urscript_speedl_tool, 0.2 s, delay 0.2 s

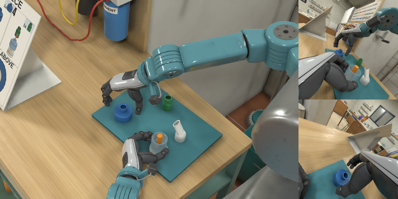R 0 936 809, 0 100 0, -94 0 34, 72, tips 15 3 124, 22 90 125, 4 90 125. L 96 955 699, 74 34 58, 61 0 -79, 37, tips 16 -19 124, 21 -70 125, 5 -72 125. Base. Camera 993, 6 74 67, 100 -8 0

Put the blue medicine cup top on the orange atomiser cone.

speedl(in_tool([0.001, -0.002, 0.018, 0.00, 0.00, 0.00]), a=5) # right
rq_move(77) # right
set_thumb([0.000, 0.020, 0.002]) # right
set_index([-0.002, -0.019, 0.000]) # right
set_middle([0.000, -0.010, 0.000]) # right
speedl(in_tool([0.000, 0.000, 0.000, 0.00, 0.00, 0.00]), a=5) # left
rq_move(194) # left
set_thumb([0.000, 0.000, 0.000]) # left
set_index([0.000, 0.000, 0.000]) # left
set_middle([0.000, 0.000, 0.000]) # left
set_base([0.000, 0.000, 0.00])
